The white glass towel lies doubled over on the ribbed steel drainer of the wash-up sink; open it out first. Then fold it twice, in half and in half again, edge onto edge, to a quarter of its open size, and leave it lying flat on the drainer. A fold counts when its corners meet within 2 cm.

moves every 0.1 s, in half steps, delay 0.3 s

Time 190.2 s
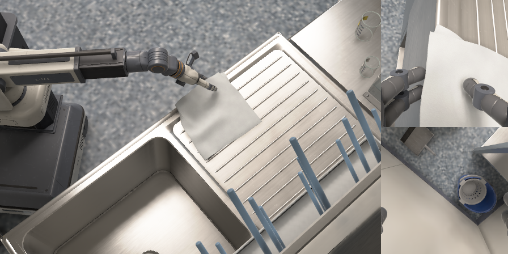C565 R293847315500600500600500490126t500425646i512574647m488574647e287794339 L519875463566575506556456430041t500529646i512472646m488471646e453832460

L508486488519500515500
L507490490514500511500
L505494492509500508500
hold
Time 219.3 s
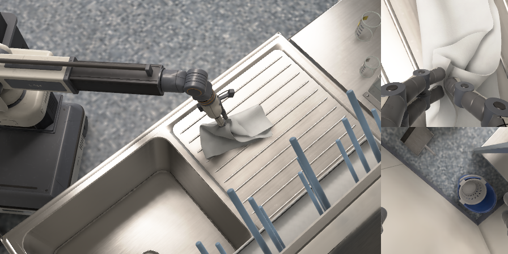C565 R293847315500600500600500490126t500425646i512574647m488574647e287794339 L530867425536593495523485404000t500509647i512494648m488494648e483814433

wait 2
L497492498503506499500
L495488492504512498500
L491482485507524497500
L490478479508532495500
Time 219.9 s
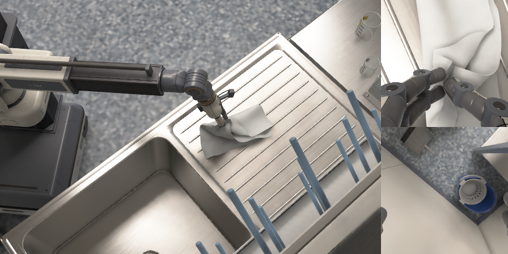C565 R293847315500600500600500490126t500425646i512574647m488574647e287794339 L530867425536593495523485404000t500508647i512494647m488494648e483814433

L486478477509536494500
L486482477509538494500
L486486477512538493500
L486488477512536493500
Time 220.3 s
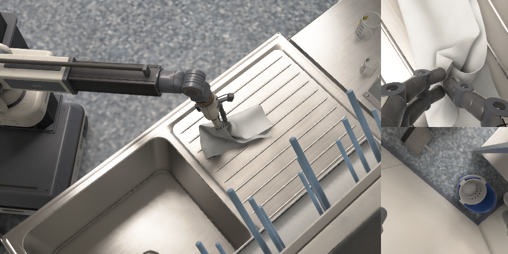C565 R293847315500600500600500490126t500425646i512574647m488574647e287794339 L528864421538592493504490401000t500508647i512494647m488494648e482812431

L486490477510536492500
L486490477510536492500
L486494477510536492500
L485498479508536491500
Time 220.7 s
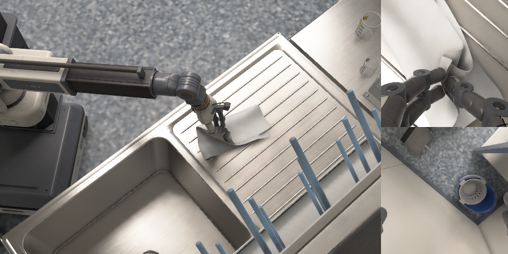C565 R293847315500600500600500490126t500425646i512574647m488574647e287794339 L526862416539591489478498403000t500508647i512494647m488494648e478810429

L486504481508538491500
L486506481508538491500
L486508481508536491500
L484508480509536489500
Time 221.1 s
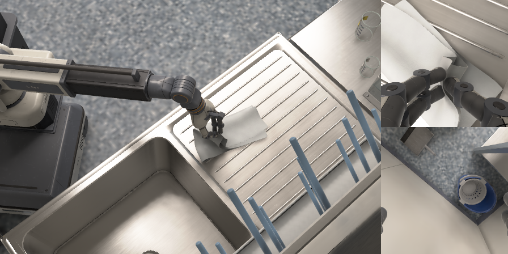C565 R293847315500600500600500490126t500425646i512574647m488574647e287794339 L523861411542590485453507412000t500508647i512494647m488494648e474811427

L486510481509536489500
L487512484508536488500
L488514485509536487500
L487516487509534487500
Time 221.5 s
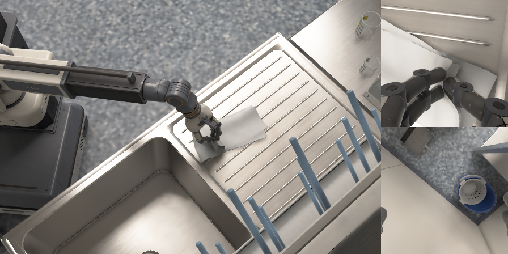C565 R293847315500600500600500490126t500425646i512574647m488574647e287794339 L521864407543588480432517428000t500508647i512494647m488494648e471814426

L490514486508530488500
L491510492505522492500
L493502496503512495500
hold
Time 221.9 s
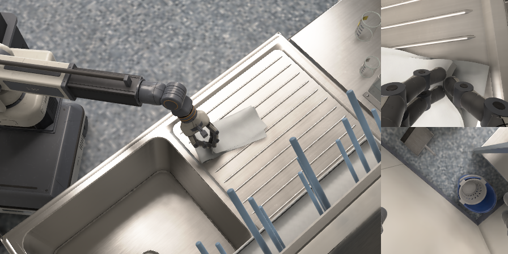C565 R293847315500600500600500490126t500425646i512574647m488574647e287794339 L519867403545585474419527449000t500508647i512494647m488495648e467818426

hold
hold
L496500499502502497500
L494502498507506490500
L489506495509508482500
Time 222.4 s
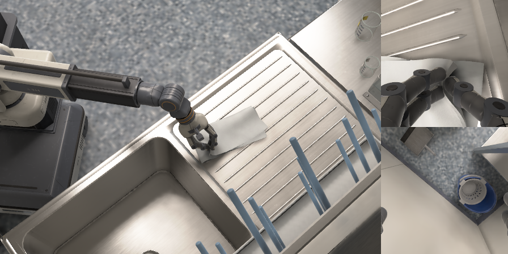C565 R293847315500600500600500490126t500425646i512574647m488574647e287794339 L518868402546584472416531456000t500508647i512494647m488495648e466820426

L486508496512508474500
L483510496514508471500
L483510496514508471500
L486508496511506479500
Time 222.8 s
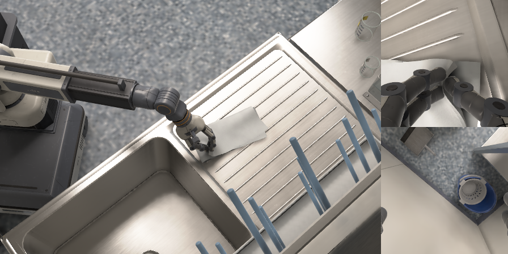C565 R293847315500600500600500490126t500425646i512574647m488574647e287794339 L517870402552581474417540461000t500508647i512494647m488495648e462822425

L489506498508504484500
hold
hold
hold
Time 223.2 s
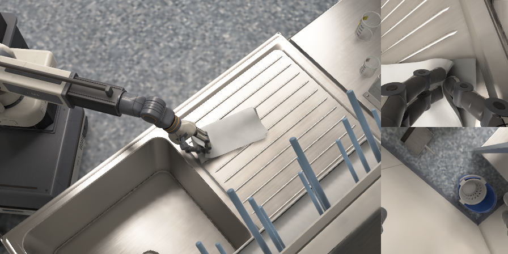C565 R293847315500600500600500490126t500425646i512574647m488574647e287794339 L514872401565573478424558469000t500508647i512494647m488495648e452829423

hold
L497498501497500508500t500492496i500504498m500506497
L497496501495500516500t500504498i500493499m500494499
L496494499491500521500t500516499i500482500m500482500
L492494497489500524500t500521499i500479500m500480499
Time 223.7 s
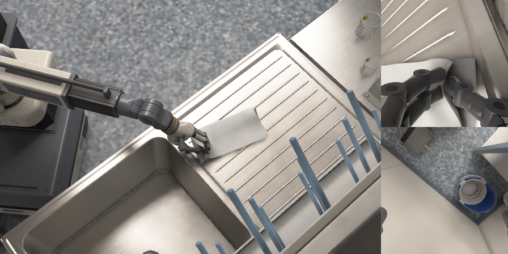C565 R293847315500600500600500490126t500425646i512574647m488574647e287794339 L514872401566572479426560470000t500508647i512494647m488495648e450830422

L491494499490500527500m500481500
L493494500490500527500m500490500
L491494499488500526500t500503500m500495500
L491494496489500524500
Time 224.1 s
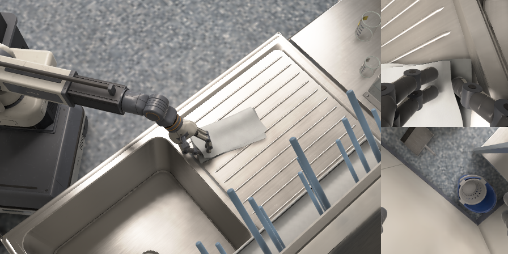C565 R293847315500600500600500490126t500425646i512574647m488574647e287794339 L513872400556579475418548467021t500520646i512481647m488482647e455826423

L489492498491500521500
L491490499494500517500
L491486499495500516500
L492478497495502511500
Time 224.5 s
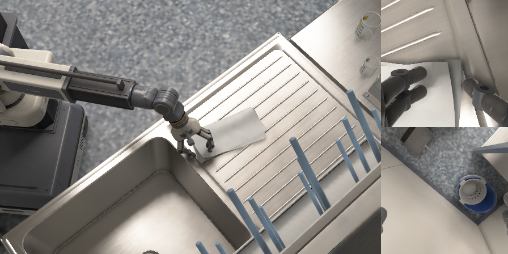C565 R293847315500600500600500490126t500425646i512574647m488574647e287794339 L511872399543585469412531465040t500529646i512472647m488473647e462822426

L494466498496502509500
L497454501496500509500
L504438505495500511500
L511428509495498511500
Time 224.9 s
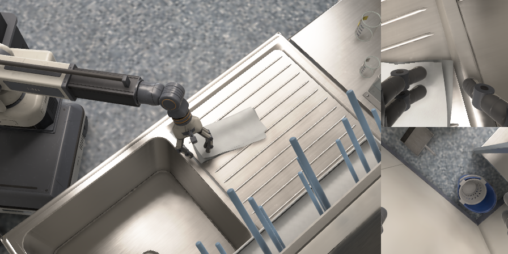C565 R293847315500600500600500490126t500425646i512574647m488574647e287794339 L509869399531588465409518464040t500529646i512472647m488472647e466819427

L513446513495492508500
L512472515495484504500
L512484522495474504500
L515482529495466504500
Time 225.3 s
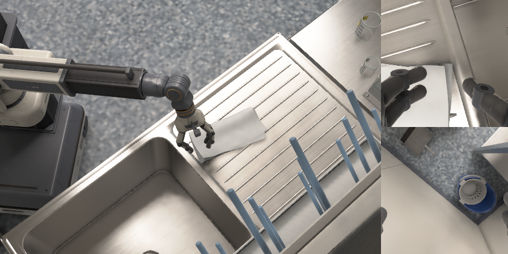C565 R293847315500600500600500490126t500425646i512574647m488574647e287794339 L510858399525589462408510463040t500529646i512472647m488472647e471809428

L517480533492462505500
L517480533492462505500
L517480533492462505500
L515480531493462503500
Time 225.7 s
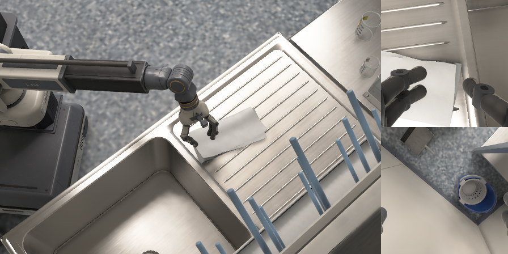C565 R293847315500600500600500490126t500425646i512574647m488574647e287794339 L513854403528589464415505448040t500529646i512472647m488472647e472805431

L515480531493460503500
L517478533492460505500
L517478533492462505500
L517480533495464504500
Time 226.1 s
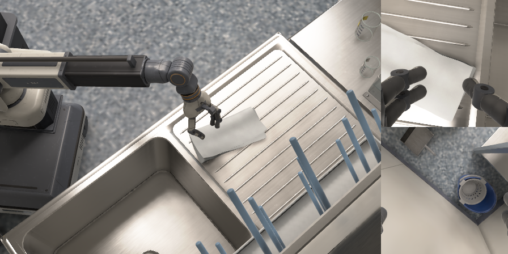C565 R293847315500600500600500490126t500425646i512574647m488574647e287794339 L518850410534588467432499426040t500529646i512472647m488472647e473803435

L512484525495470504500
L510486518496478502500
L503492509497488501500
hold
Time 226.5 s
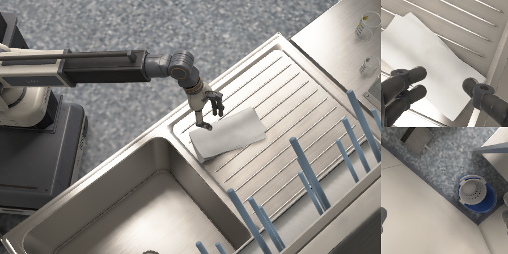C565 R293847315500600500600500490126t500425646i512574647m488574647e287794339 L522846417540588473455493411040t500529646i512472647m488472647e473799437

L497496501
hold
hold
hold
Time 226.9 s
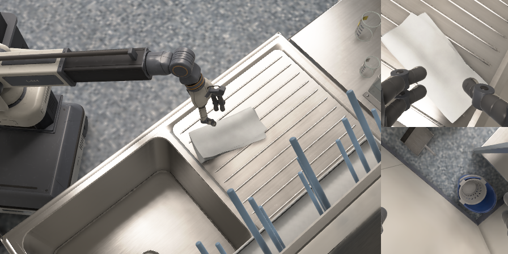C565 R293847315500600500600500490126t500425646i512574647m488574647e287794339 L523845419541588476465491407040t500529646i512472647m488472647e474798438

L506500506498496499500
L513506513497490498500
L525512524493484493500
L534516532489478491500
L541520539488474490500
L546522539488470490500
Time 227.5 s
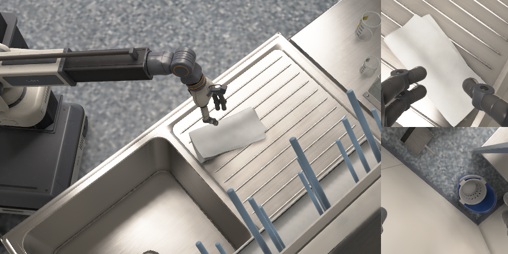C565 R293847315500600500600500490126t500425646i512574647m488574647e287794339 L525846420543587476469489405040t500529646i512472647m488472647e475799439

L548524541487470487500
L548524541487470487500
L546526539487470487500
L544526536488470490500
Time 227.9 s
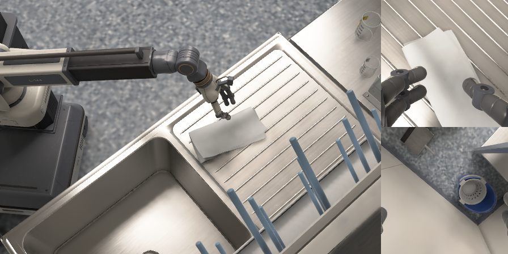C565 R293847315500600500600500490126t500425646i512574647m488574647e287794339 L535851428553582478487483402040t500529646i512472647m488472647e477806444

L537530531489474491500
L531532525492480490500
L523536515494484491500
L516534508494488494500
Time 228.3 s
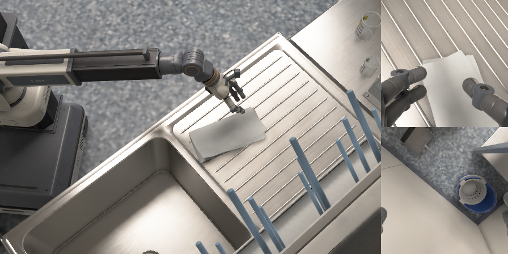C565 R293847315500600500600500490126t500425646i512574647m488574647e287794339 L544856435563576483504475403040t500529646i512472647m488472647e481814448

L509526504498492496500
L505514503499496497500
L502504501499498497500
L499500502
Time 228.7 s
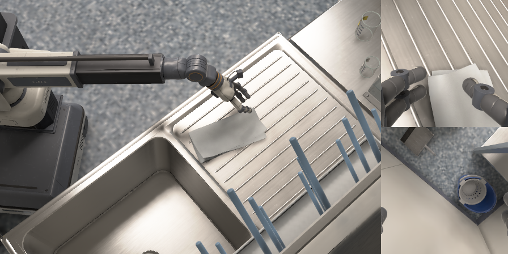C565 R293847315500600500600500490126t500425646i512574647m488574647e287794339 L550865439569572487515469406040t500529646i512472647m488472647e483823449

hold
hold
L499496497
L500498493
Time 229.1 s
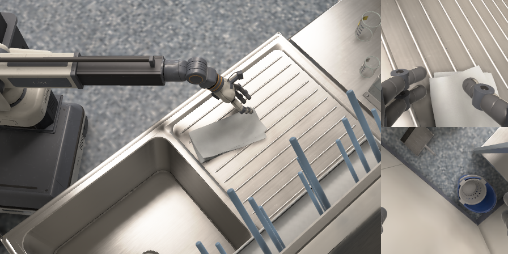C565 R293847315500600500600500490126t500425646i512574647m488574647e287794339 L551867439570571488516469406040t500529646i512472647m488472647e483825448

L502498489
L503498488
L504498486
L504500486
